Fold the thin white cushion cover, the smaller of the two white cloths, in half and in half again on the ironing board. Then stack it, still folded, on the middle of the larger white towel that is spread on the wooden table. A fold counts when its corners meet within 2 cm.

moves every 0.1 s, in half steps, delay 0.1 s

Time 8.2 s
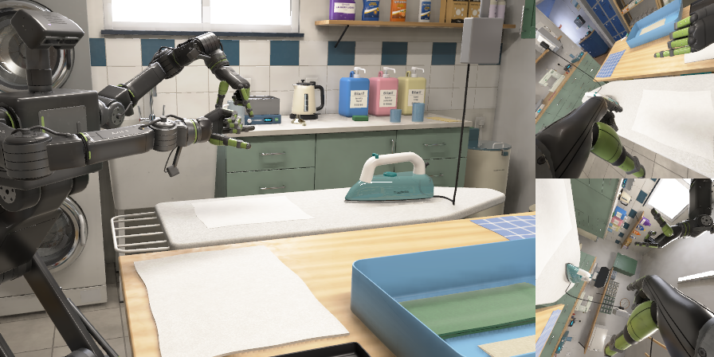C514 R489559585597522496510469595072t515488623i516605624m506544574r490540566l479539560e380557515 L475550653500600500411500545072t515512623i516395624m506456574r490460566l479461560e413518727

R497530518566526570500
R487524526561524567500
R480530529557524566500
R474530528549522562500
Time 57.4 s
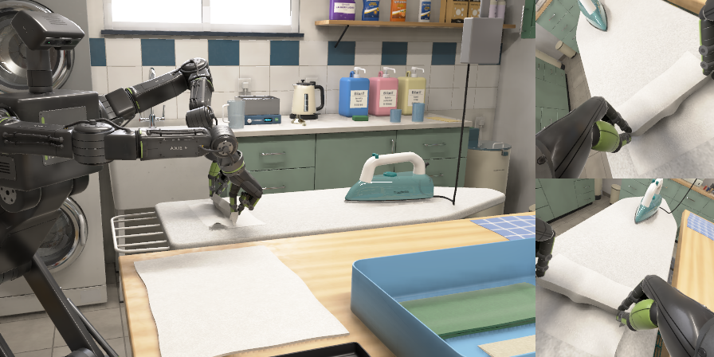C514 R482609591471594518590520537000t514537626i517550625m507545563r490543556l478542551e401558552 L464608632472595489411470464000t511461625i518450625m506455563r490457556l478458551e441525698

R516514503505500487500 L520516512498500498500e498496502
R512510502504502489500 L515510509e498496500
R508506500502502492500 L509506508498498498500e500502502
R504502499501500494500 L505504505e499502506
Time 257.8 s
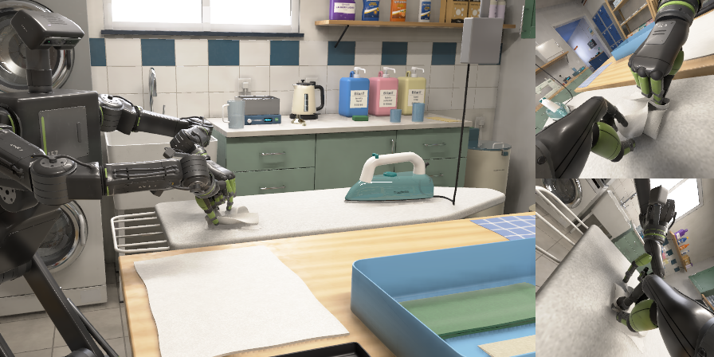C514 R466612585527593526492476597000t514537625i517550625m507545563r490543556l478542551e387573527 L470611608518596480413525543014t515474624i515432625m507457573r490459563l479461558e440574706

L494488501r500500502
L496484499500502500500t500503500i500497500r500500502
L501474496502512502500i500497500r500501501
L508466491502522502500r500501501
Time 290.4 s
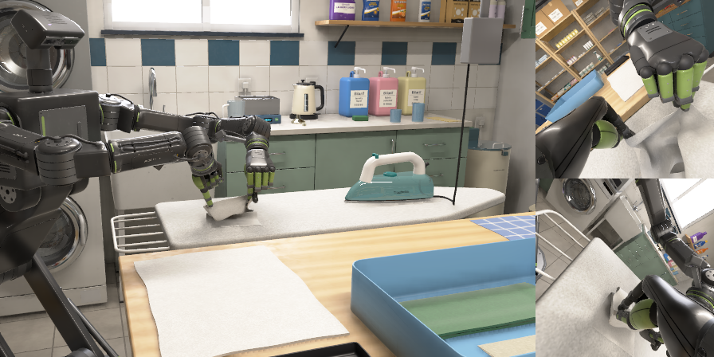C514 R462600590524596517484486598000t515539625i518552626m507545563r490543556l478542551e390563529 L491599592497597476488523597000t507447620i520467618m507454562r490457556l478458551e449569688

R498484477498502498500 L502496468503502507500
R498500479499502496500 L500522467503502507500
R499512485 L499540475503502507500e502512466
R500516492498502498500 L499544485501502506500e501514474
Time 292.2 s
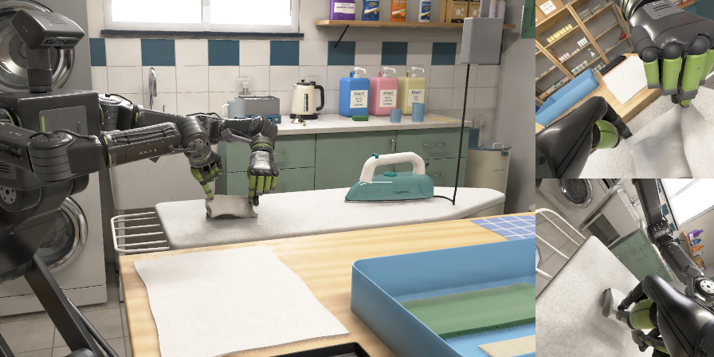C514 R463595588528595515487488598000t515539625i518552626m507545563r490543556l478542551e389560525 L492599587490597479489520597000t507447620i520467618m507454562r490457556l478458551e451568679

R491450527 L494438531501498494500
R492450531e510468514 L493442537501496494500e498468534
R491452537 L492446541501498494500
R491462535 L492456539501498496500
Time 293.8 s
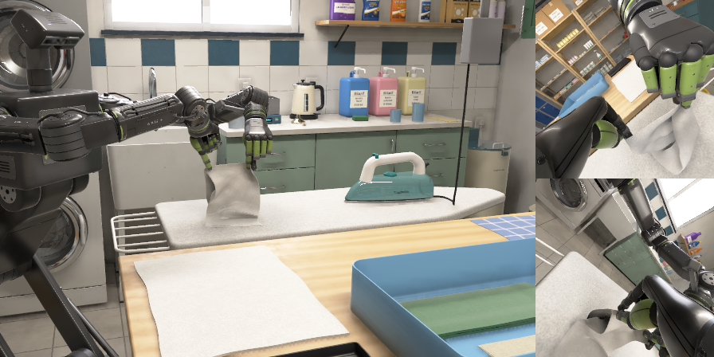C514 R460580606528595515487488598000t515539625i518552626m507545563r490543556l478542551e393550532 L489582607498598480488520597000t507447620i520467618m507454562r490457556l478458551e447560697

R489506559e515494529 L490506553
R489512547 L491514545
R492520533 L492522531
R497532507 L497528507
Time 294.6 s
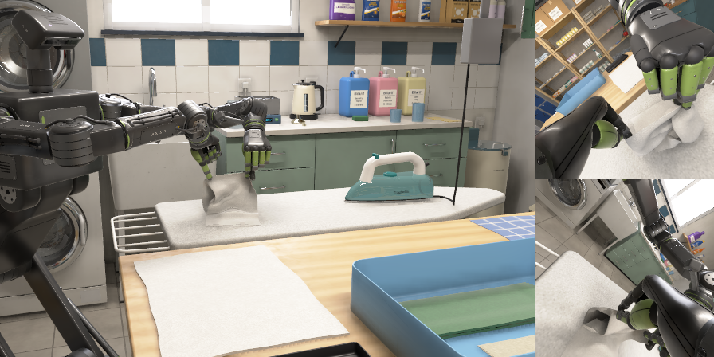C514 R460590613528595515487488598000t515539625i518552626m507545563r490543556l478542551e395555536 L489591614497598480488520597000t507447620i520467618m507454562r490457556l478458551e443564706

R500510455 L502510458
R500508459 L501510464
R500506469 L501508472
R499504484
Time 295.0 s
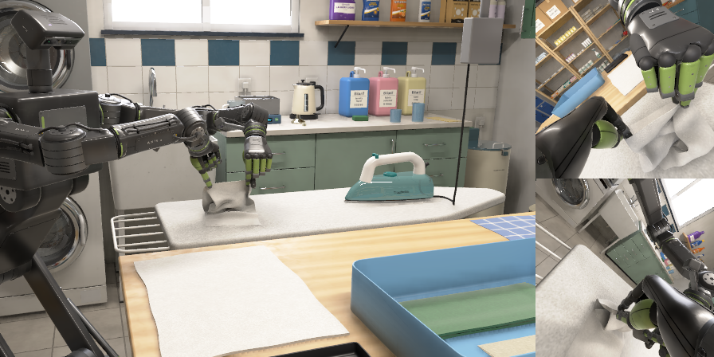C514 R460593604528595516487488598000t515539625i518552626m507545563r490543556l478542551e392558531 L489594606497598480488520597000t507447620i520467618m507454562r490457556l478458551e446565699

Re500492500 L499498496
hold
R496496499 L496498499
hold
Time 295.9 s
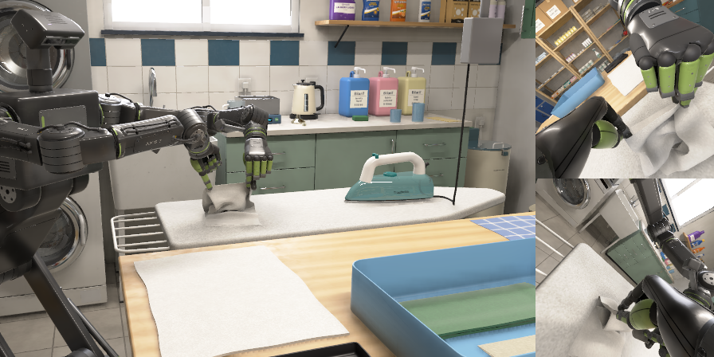C514 R461594603528595515487488598000t515539625i518552626m507545563r490543556l478542551e392557530 L490596604498598480488520597000t507447620i520467618m507454562r490457556l478458551e446565697

R501526464 L503526464497500504500
R501528464 L503528464498500502500
R502526468 L502528468498500502500
R503522472 L501526472498500502500
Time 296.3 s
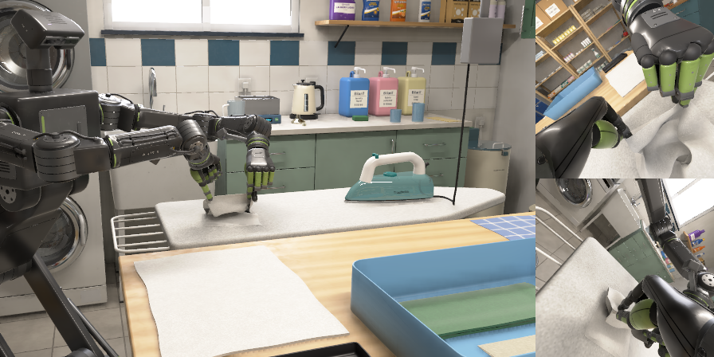C514 R462600595528595516487488598000t515539625i518552626m507545563r490543556l478542551e390561527 L491602597495598478488521597000t507447620i520467618m507454562r490457556l478458551e448569691

R503520476 L501522476498500502500
R501516482 L500518480500502502500
R501510486 L499514485
L498506491
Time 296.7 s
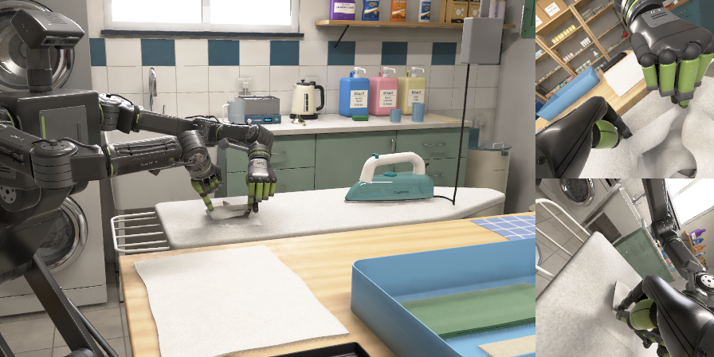C514 R463605590528595516487488598000t515539625i518552626m507545563r490543556l478542551e389564526 L491607592493597477488522597000t507447620i520467618m507454562r490457556l478458551e449572685

R496500497
L496496499
hold
hold
hold
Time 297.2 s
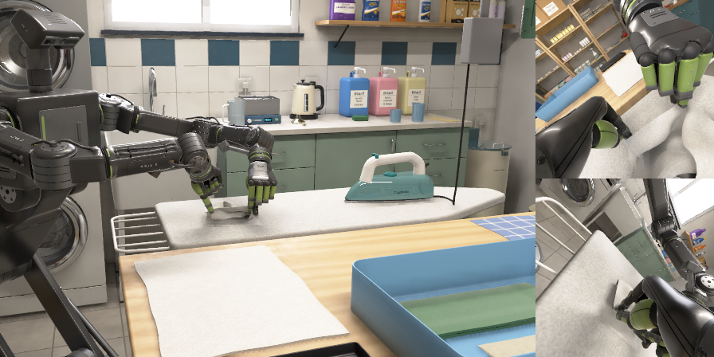C514 R463606589528595515487488598000t515539625i518552626m507545563r490543556l478542551e389565526 L491608591493597477488522597000t507447620i520467618m507454562r490457556l478458551e449572684

R496484509t502520492i502482492 L496480509t510485494i501506496
R494470523t503529487i504472486m500500501r500500501l500500501 L496464522t511479489i503512491
R491460537t504534483i506467482 L493454535502498498500t511478489i503513491
R491460545498500502500i507467481 L492454543504498499500
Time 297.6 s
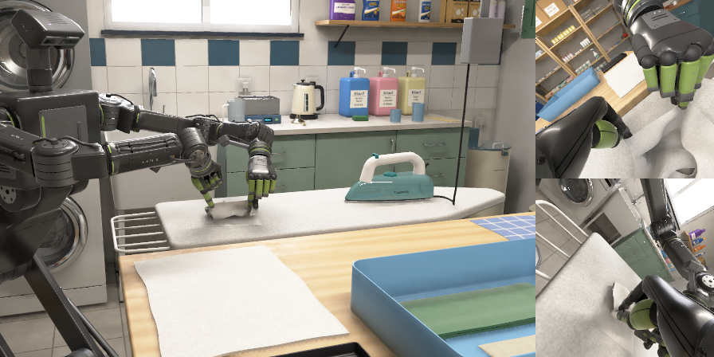C514 R462602593528595515487488598000t514540625i517552626m507545563r490543556l478542551e389563527 L491604594493597478488521597000t507445619i520469616m507453562r490457556l478458551e449571687

R489466555t505534482r500500499e518472524 L490458553504500499500e492474543
R488474563t506534482m500500499l500500499 L490466563502500498500
R487488569i507468482 L489482569504500499500
R486498571500500500500t510522489i504483489 L487496569504500499500
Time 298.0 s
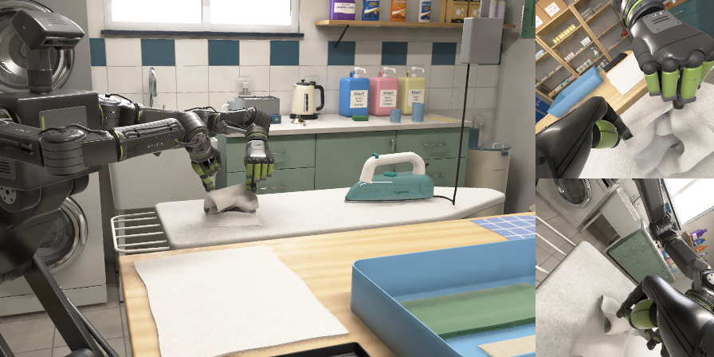C514 R461596605527595514487489599000t509553619i520535619m507545563r490543556l478542551e392558531 L490596606495598480487519597000t507445619i521470616m507453562r490457556l478458551e447566697

R487514567t509518491l501500500 L487514567
R488526561500500500500t509518491 L486526561504500499500
R488538551t509520490e514512531 L489538549504498499500
R491540537500500500500 L491540535
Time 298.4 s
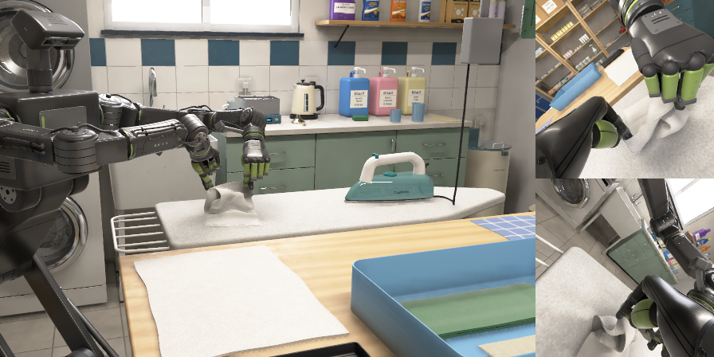C514 R459600620527595514487489599000t509554619i520535619m507546563r490543556l478542551e396559538 L487600621496598483487517598000t507445619i521470616m507453562r490457556l478458551e441566708

R494536523 L492536523502500498500
R495530515500500500500t509519491 L493528515t511481490i502509493
R497516507t508508496i501496496m500499502r500499502l500499501 L496514509t510493497i500498500m500501502r500501502l500501501
R495502503t506488503i497518505m500499503r500498506l501498506 L497504506t506515503i496474509m500502505r500501504l500501503
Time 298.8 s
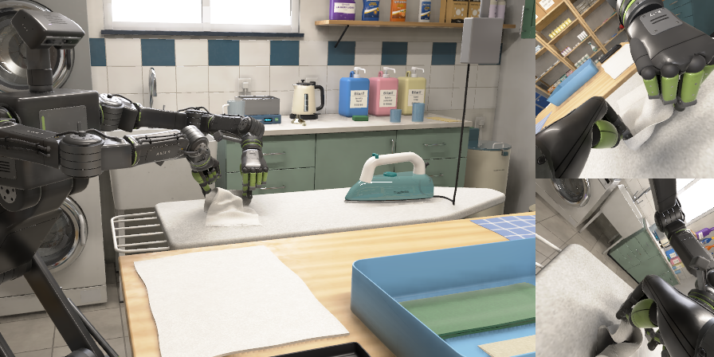C514 R458608624526596514487490599000t508554619i520535619m507546563r490543556l478542551e397562542 L486608625497599484487516598000t507445619i521470616m507453562r490457556l478458551e438568713

R496496501t504479504i495534507m500498506r500499506l501498505 L497498504t504529505i495461510m500503508r500502508l501502507
R498496502t504474505i496528507m500498509r500498508l501499507 L497498504t505529505i495464508m500502507
Rt504475505i497524506m500499508 L497496504t505533505i496465506m500500506
R498498502t505486502i499511501 L497498504t511529504i497472502m500500502r500500502l500500502
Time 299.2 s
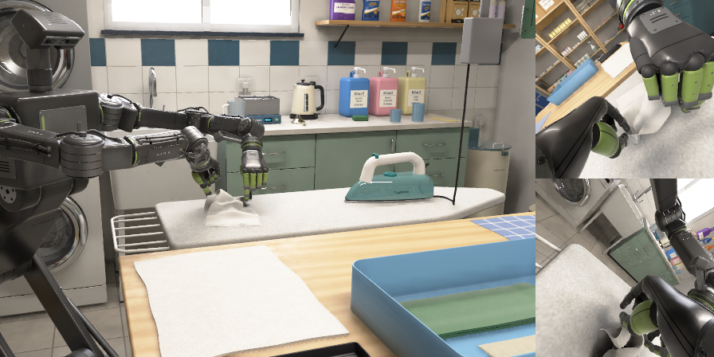C514 R458608625526596514487490599004t511534623i516562625m507543571r490541564l479539558e397563542 L486608627497599484487516598005t510467623i516438624m507456570r490460564l479461558e437568713

Rt503494501l500500501 L497496504t504509501i499492501m500500502r500500502l500500502
R496498501 L497496504t502500500i500501500m500501503
L497496506t499494500i500506500
R498496502 L497498506
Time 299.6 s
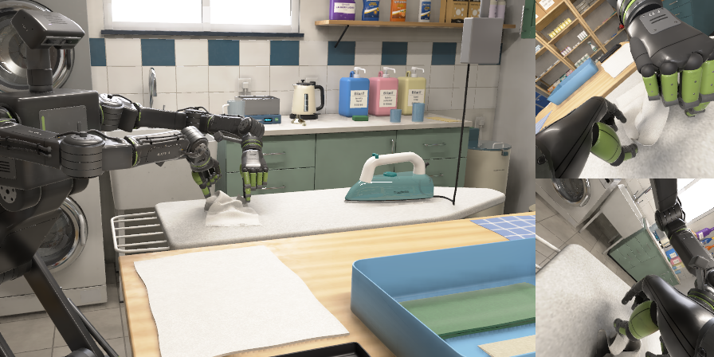C514 R458608625526596514487489599017t515525625i515569625m507544574r490540566l479539559e397563543 L486608628497599484487516598025t516481624i515425625m507456573r490460566l479461560e437568714

R498496502 L497498504i500502500
R498498502 L497498504
R498498502 L497498504
R496496501 L497494504
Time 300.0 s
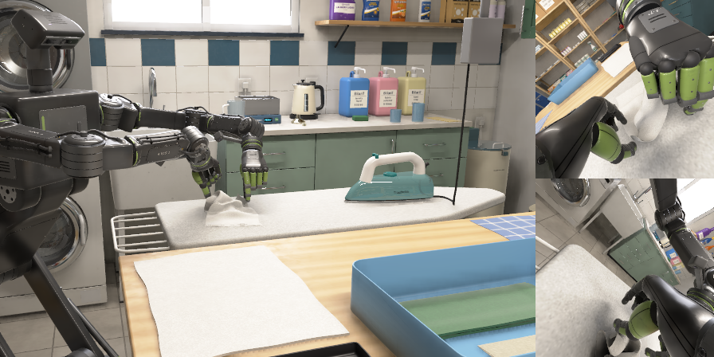C514 R458608626526596514487489599017t515524625i515569625m507544574r490540566l479539559e398563543 L486608629497599484487515598021t515478624i515428625m507457574r490460566l479461560e436568715

R494482501 L498482502
R494466499 L498470502
R493450497 L498456500
R492442488 L498448491502500500500t500506500i500494500
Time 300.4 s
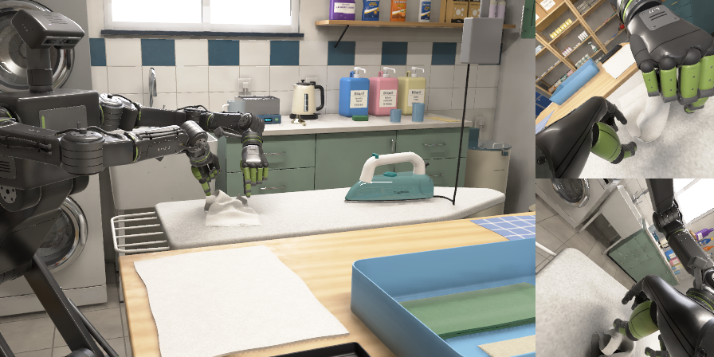C514 R457603626526595514487489599017t515524625i515569625m507544574r490540566l479539559e398561543 L487604629497599484487516598021t515478625i515428625m507457574r490460566l479461560e436567715

R495444464e492468478 L503446464e524482470
R498452438 L506454436504502503500
R499464422502502498500 L510472418506502503500
R498476416504502499500 L511490410506502503500
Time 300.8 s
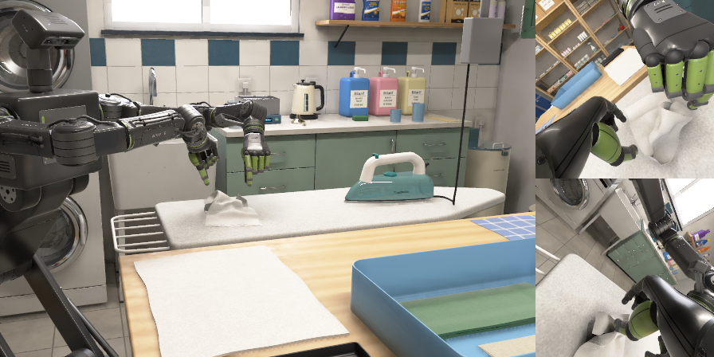C514 R457593617527595514487490599017t515524625i515569625m507544574r490540566l479539559e396555537 L488594620495599486488514598029t515484624i515422625m507456575r490460566l479461560e441563709

R500486416504502501500 L511506412506502503500
R501490419e473506460 L510516416506502501500
R501496419502502500500e475502463 L508532426506502501500
R501500423502502498500 L506542438506502501500
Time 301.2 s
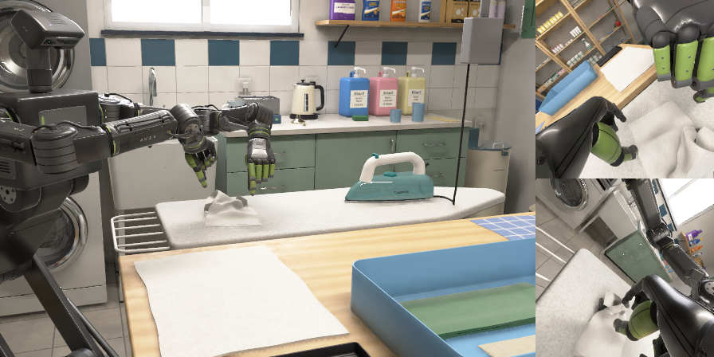C514 R457590599527595516489487598017t515524625i515569625m507544574r490540566l479539559e390556527 L491597602493599491489509599030t515484624i515422625m507456575r490460566l479461560e449564691

R501506439502502498500 L502544458504500503500
R502506458 L501536476504500503500
R500504478502500500500 L500520492
hold
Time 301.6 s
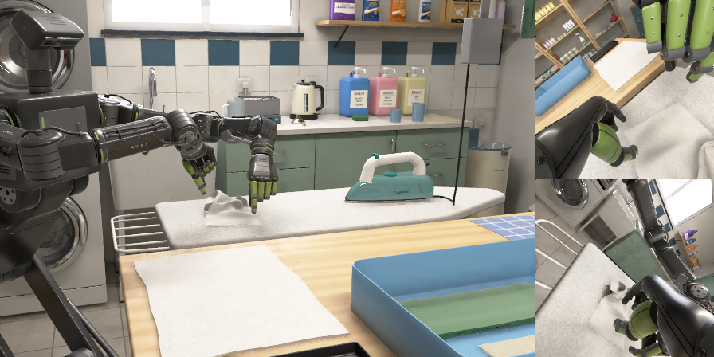C514 R458591587528594517490485598017t515524625i515569625m507544574r490540566l479539559e385558521 L492606594490599494489505599030t515484624i515422625m507456575r490460566l479461560e451567680

hold
hold
L496520489512502500500t500503500i500498500e504494470
L496538479522502502500e504492450
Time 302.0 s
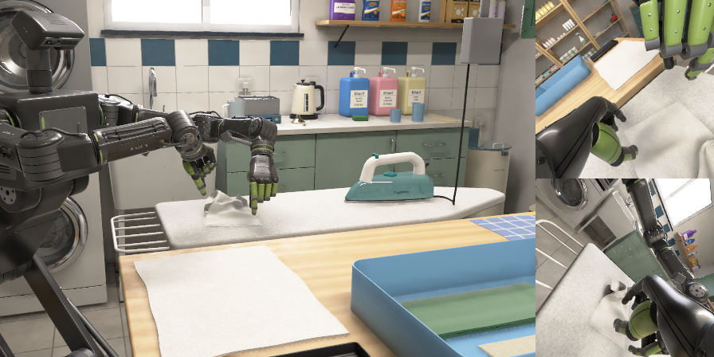C514 R458591587528594518490485598017t515524625i515569625m507544574r490540566l479539559e385559521 L492606594490599495489504599030t515484624i515422625m507456575r490460566l479461560e451567680

L495532483516502501500t500502500
L497518495
L498508502
L498504502
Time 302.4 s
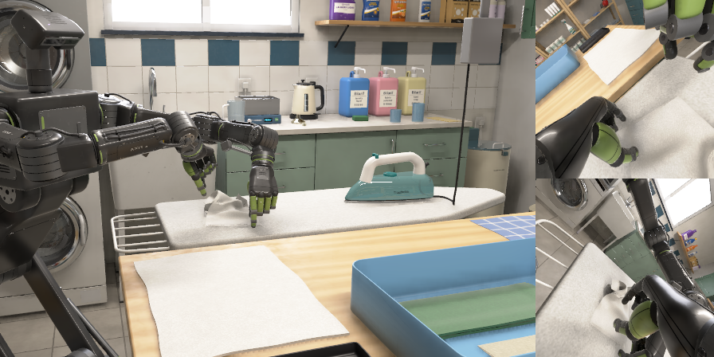C514 R458592587528594518490484598017t515524625i515569625m507544574r490540566l479539559e385558521 L492613591489599505491494599033t515487624i515420625m507456575r490460566l479461560e451567673

hold
hold
hold
hold
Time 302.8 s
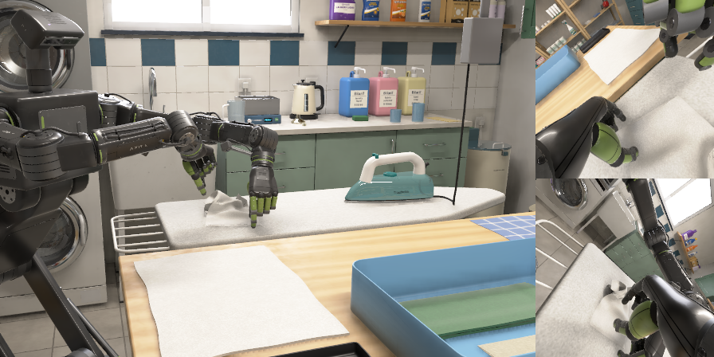C514 R458591587528594518490485598017t515524625i515569625m507544574r490540566l479539559e385558521 L492613592489599504491495599033t515487624i515420625m507456575r490460566l479461560e451567673

L496502501488500498500
L495502503478500498500
L497500506484500499500
hold
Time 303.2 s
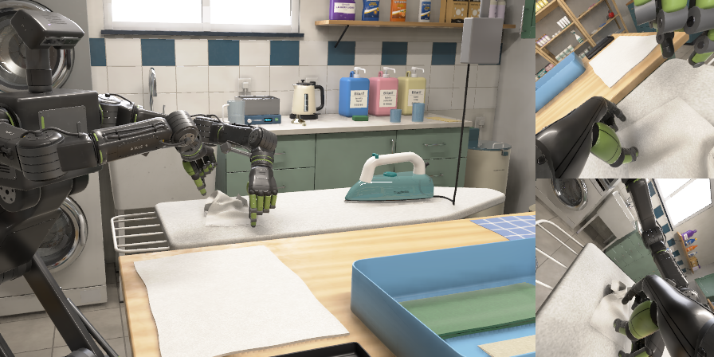C514 R458591587528594518490485598017t515524625i515569625m507544574r490540566l479539559e385558521 L492613591491599494491505599033t515486624i515420625m507456575r490460566l479461560e451569677

hold
hold
L496504499508500502500t500501500
L496504499514500501500
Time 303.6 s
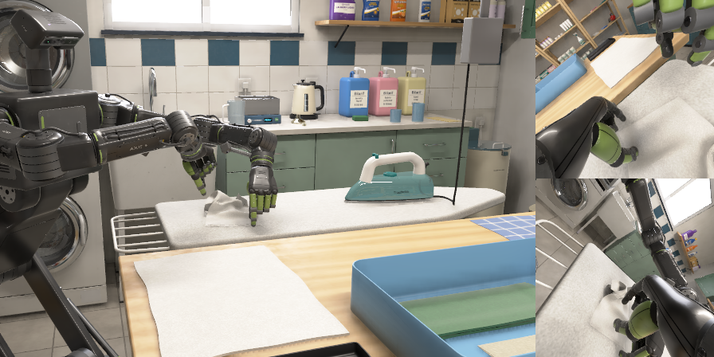C514 R458591587528594518490485598017t515524625i515569625m507544574r490540566l479539559e385558521 L492613592490599495491505599033t515486624i515420625m507456575r490460566l479461560e450570678

L498504500510500500500
L497500504t501502500
L497500506
L497500507
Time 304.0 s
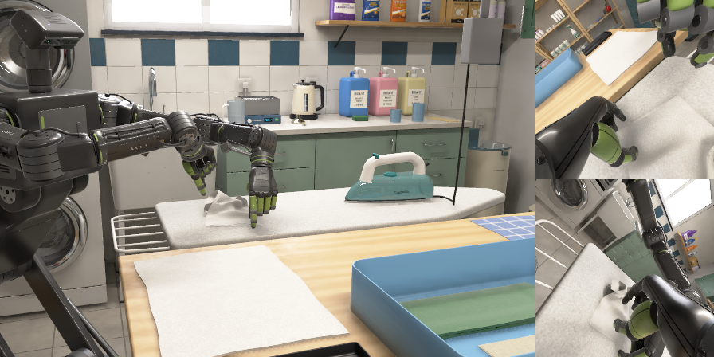C514 R458591587528594518490485598017t515524625i515569625m507544574r490540566l479539559e385558521 L492614592490599501491498600033t515486624i515419625m507456575r490460566l479461560e451569675

L497500507t500502500
L497500506
L497500504
hold
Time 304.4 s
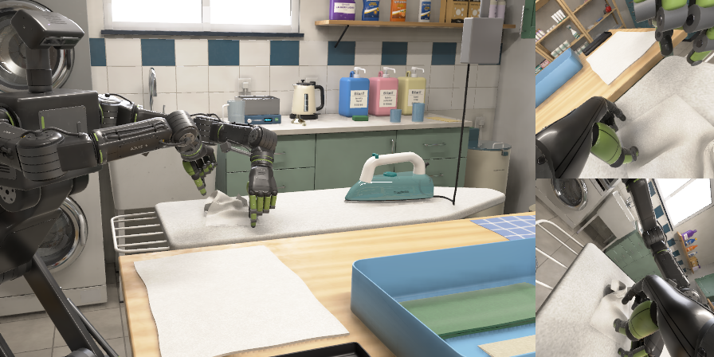C514 R458591587528594518490485598017t515524625i515569625m507544574r490540566l479539559e385558521 L491614593490600500491499600034t515487624i515419625m507456575r490460566l479461560e451569676

hold
Li500502500
hold
L497500504
hold
L497500504
L497500504t499502501
L497500506
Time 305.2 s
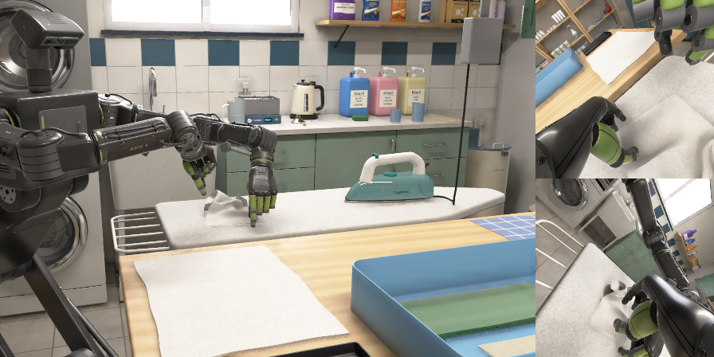C514 R458591587528594518490485598017t515524625i515569625m507544574r490540566l479539559e385558521 L491614593490600500491499600033t515487624i515420625m507456575r490460566l479461560e451569677

hold
Li500499500
Li500499500
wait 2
Lt500504499
Lt500497499i500505500
L497502506t500496499
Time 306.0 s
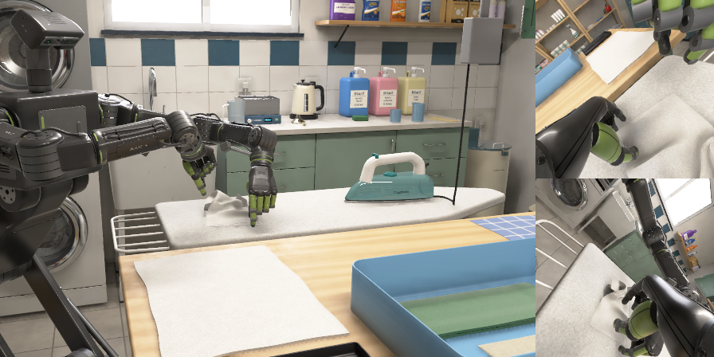C514 R458591587528594518490485598017t515524625i515569625m507544574r490540566l479539559e385558521 L491614594490599501491498600032t515486625i515420625m507456575r490460566l479461560e451569677

L497502507
L497502507t500496500i500505500
L497500507t500496500i500505500
L496500509502500500500i500505500
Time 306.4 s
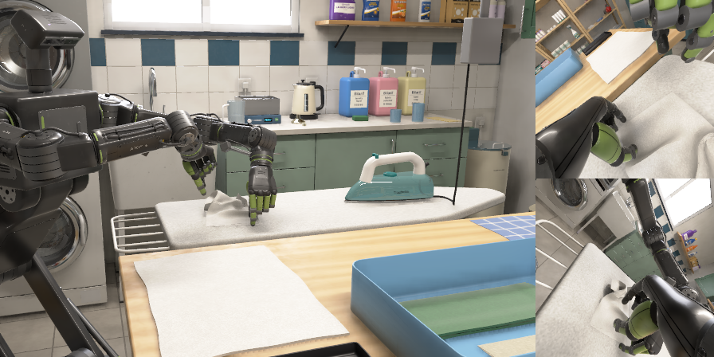C514 R458591587528594518490485598017t515524625i515569625m507544574r490540566l479539559e385558521 L491614595490600500491499600027t515482624i515423625m507456575r490460566l479461560e450569679

L496502509t500497500i500505500
L498502510t500497500i500505500
L498502510i500506500
L496502509t500497501i501506500
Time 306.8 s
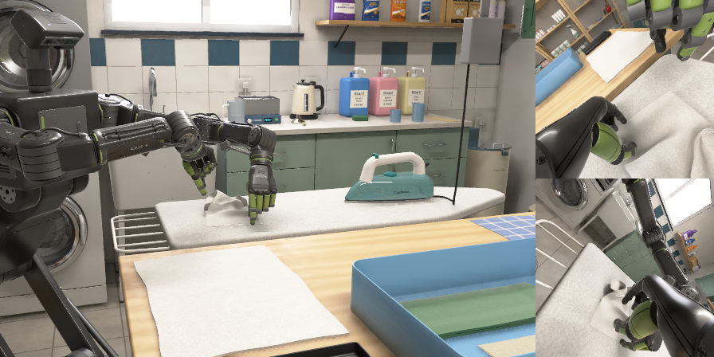C514 R458591587528594518490485598017t515524625i515569625m507544574r490540566l479539559e385558521 L491614597490599500491499600021t515478624i515427626m507456575r490460566l479461560e450569680

L496502509t500497501i501506500
L496502509t500497500i501507499
L496502509t500495500i500502500
L496502509t500495500
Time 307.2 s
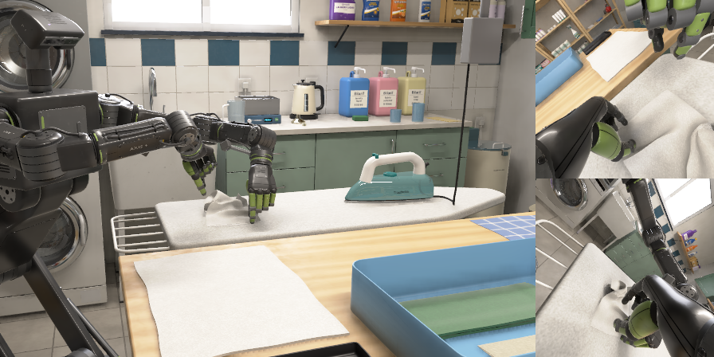C514 R458591587528594518490485598017t515524625i515569625m507544574r490540566l479539559e385558521 L491613598490599500491499600015t515474625i515431626m507456575r490460566l479461560e450569682

L498500510
L498500510t500496500
L496500509t499496500i500502499
L496498509t499496500
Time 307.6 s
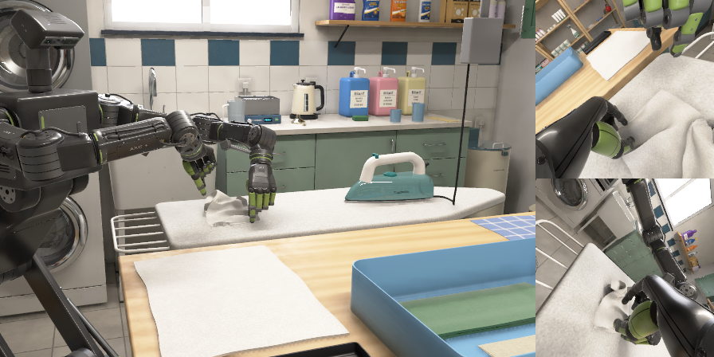C514 R458591587528594518490485598017t515524625i515569625m507544574r490540566l479539559e385558521 L491613600490599501490499600011t516469625i515430626m507456575r490460566l479461560e450569683

L497498507t500496500
Lt500496500
L498496502t500496500
Lt500496500i500499500
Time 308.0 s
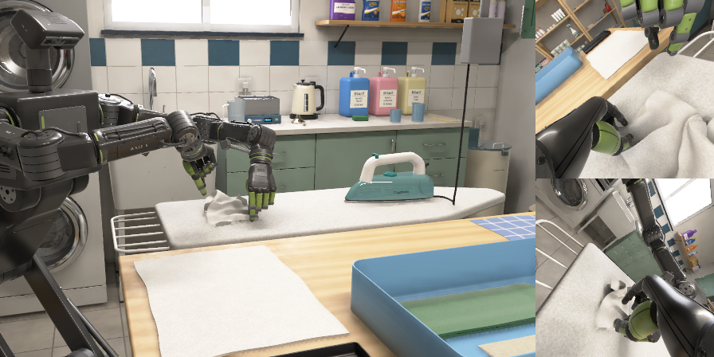C514 R458591587528594518490485598017t515524625i515569625m507544574r490540566l479539559e385558521 L491613601490599501491498600004t515464624i515432625m507456575r490460566l479461560e450569684

Lt500496500
Lt500496500
Lt500496500
Lt500495500
